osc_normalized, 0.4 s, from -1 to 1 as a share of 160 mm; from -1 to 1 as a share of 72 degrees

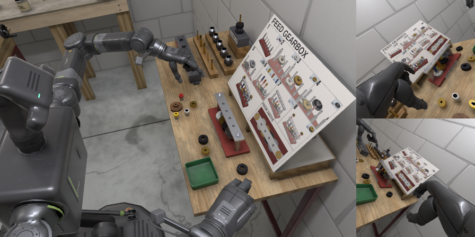R 517 -188 166, 37 34 -86, 64 59 50, 51, tips 15 14 124, 23 79 126, 6 79 125, -10 40 66, -21 39 59. L 498 325 139, 40 -20 -89, -80 40 -45, 59, tips 15 4 125, 15 -96 125, 6 -43 75, -10 -41 66, -21 -39 60. Base. Camera 404 -448 782, 2 67 -74, 98 -14 -10

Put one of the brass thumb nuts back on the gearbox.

[0.000, 0.000, 0.000, 0.000, 0.000, 0.000, -0.05, 0.000, 0.000, 0.000, 0.000, 0.000, 0.000, 0.000, 0.000, 0.000, 0.000, 0.000, 0.000, 0.000, 0.000, 0.000, -0.004, -0.028, -0.098, 0.007, 0.076, 0.111, 0.37, 0.001, -0.089, -0.001, 0.000, 0.098, -0.001, 0.000, 0.000, 0.000, 0.000, 0.000, 0.000, 0.000, 0.000, 0.000, 0.000, 0.000, 0.000]
